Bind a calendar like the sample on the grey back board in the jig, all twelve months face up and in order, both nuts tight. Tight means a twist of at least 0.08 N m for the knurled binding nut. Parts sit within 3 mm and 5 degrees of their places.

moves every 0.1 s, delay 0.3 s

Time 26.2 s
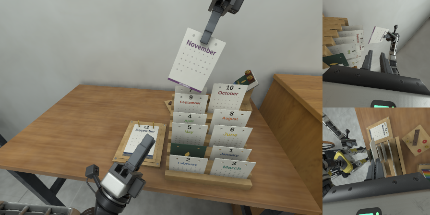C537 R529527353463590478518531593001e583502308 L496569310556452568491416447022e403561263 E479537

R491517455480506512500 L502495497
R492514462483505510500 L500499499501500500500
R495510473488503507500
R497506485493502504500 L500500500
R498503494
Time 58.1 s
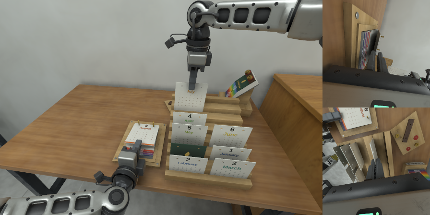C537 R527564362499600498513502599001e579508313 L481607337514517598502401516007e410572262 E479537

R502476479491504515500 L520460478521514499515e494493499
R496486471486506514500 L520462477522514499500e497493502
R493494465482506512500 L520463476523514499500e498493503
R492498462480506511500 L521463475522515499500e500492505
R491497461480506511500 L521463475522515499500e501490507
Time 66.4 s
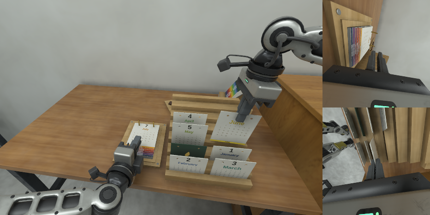C537 R556569327490600500513502599001e617528285 L482598335520514597504401513007e406568261 E479537

R468480494482506512500 L518469478521513499500
R468480495480506511500 L519469477520513499500
R467480496480506511500 L518468477520513499500e500495503
R467480496481506511500 L518468477521512498500e502493507
R467480496481506511500e488489513 L519469476521512498500
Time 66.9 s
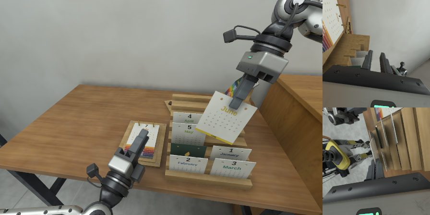C537 R544556323464590477519531593001e616526287 L491580323542478588501403475022e402567259 E479537

R468480496482506511500e488491512 L518470476520512499500
R471481497484506510500e490495510 L515473477518511499500
R479487498488504507500e493497507 L511480483514509499500
R487492499492502505500 L507488490509506500500
R494497499 L503495495
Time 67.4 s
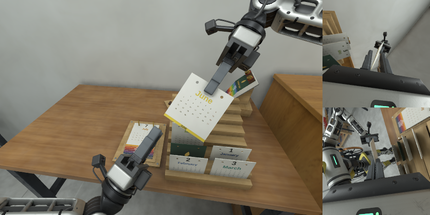C537 R526544321443568454518565574001e608519296 L501563310559447561489420442022e403563262 E479537

R498499500
L500500500
hold
L501499502
L504497504
L507494506500500499500
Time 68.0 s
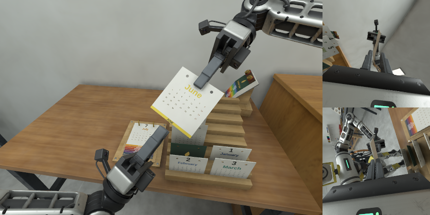C537 R521541321438560449516573566001e605519298 L503558306563441551484427434022e404561264 E479537

L509491508
L509490509
L508492507
L506495504500499500478
L502498502
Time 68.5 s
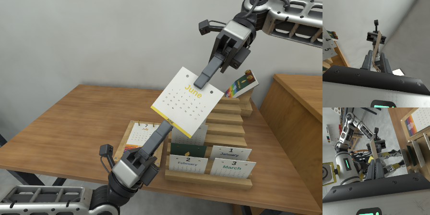C537 R521541321438560449516573566001e606519298 L506555309562440551483427434022e407561266 E479537

hold
hold
R500500500500500500517
hold
hold
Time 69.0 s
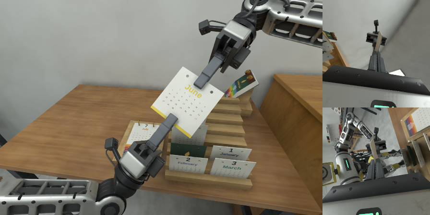C537 R521541321438560449516573566001e606519298 L509553311562440551484427434001e409561267 E479537

hold
R502499501 L499501500
R505496503 L497504498499500500500
R508494506501500499500 L493509497496498500500
R511498509505498496500 L487518496492494500500e491508490
R509507510509496492500 L482526496487491500500e489511486
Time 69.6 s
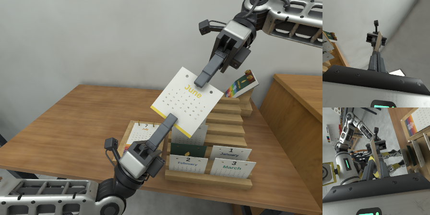C537 R521541321438560449516573566018e606519298 L508553311562440551484427434001e408561267 E479537

R504520506513494488500 L480530497483489500500
R499530503517492485500 L479532498481488500500
R498534503519491484500 L478534499480487501500
R498534504519492483500 L479534504480487501500
R497534503519492483500 L481532516481487500500e500507494
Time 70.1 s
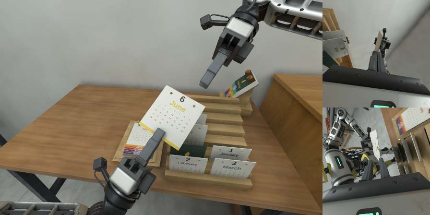C537 R525544325448572454520562576018e604516299 L501564309554452569492415448001e404566261 E479537

R497533503519491484500 L483529530482487500500
R498532505519491484500e484488508 L485528544482488500500
R498531506517493485500e483488508 L486527551482489500500
R498527510512495489500 L486526552483489500500
R500523512508497493500 L488525547484490501500
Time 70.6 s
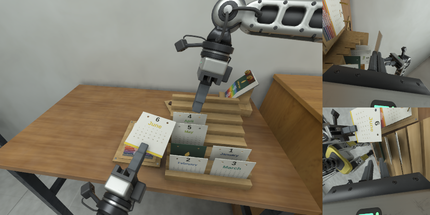C537 R524563326481596479519524595018e598512303 L490582316534483592501402482001e402572255 E479537

R501516511 L491523536488493501500
R502509508 L494518523493495500500
R501504504 L497513510
L499507502499499500500
L500503500
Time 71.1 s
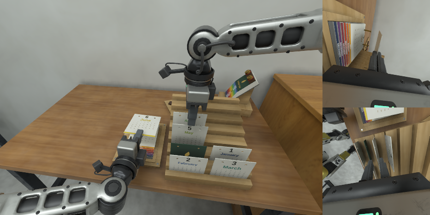C537 R523576331500600499513501599018e590510308 L483597341516512598503401512001e409570262 E479537

hold
hold
R500496500
R499493499501499500500
hold
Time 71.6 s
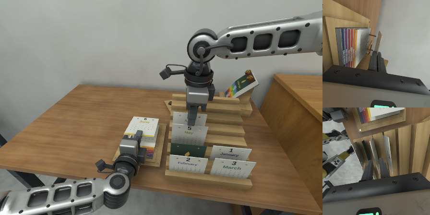C537 R524578333500600499513501599018e590510308 L482601344513515598502401515001e411572263 E479537

R500501498501500500500
R500504499
R500505500
R500504500
hold
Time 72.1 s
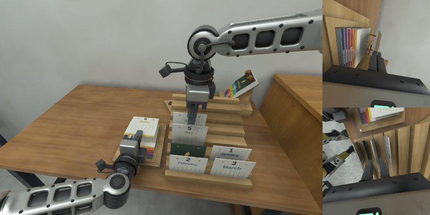C537 R523576332500600500512500599018e591510308 L482601344513515598502401515001e411572263 E479537

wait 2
R500501500 L500501500
R500504500 L500502500
R500506500 L501503499
R500506500 L501504499
R500505500 L500504500
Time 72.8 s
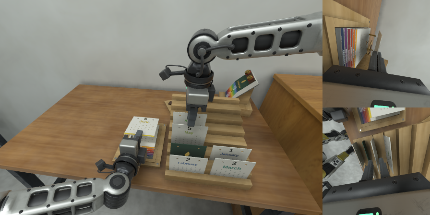C537 R523578332500600500512500599018e590510308 L482601344513515598502401514001e411572263 E479537

R500506500 L500504500
R500506500 L500504500
R500506500 L499504500
R500505500 L499504500499500500500
R500505500 L500504500497500500500
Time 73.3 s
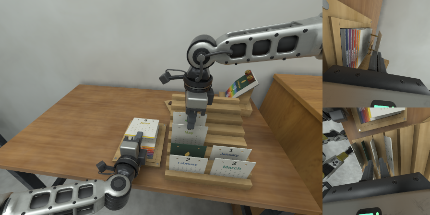C537 R523581332500600500512500599018e590511308 L482603344513515598502401514001e412573263 E479537

R500506500 L501504500496500501500
R500506500 L501506500495500501500
R500506500 L500508501494500500500e500492505
R500505500 L500505501495500500500e500490507
R500503500 L500502500
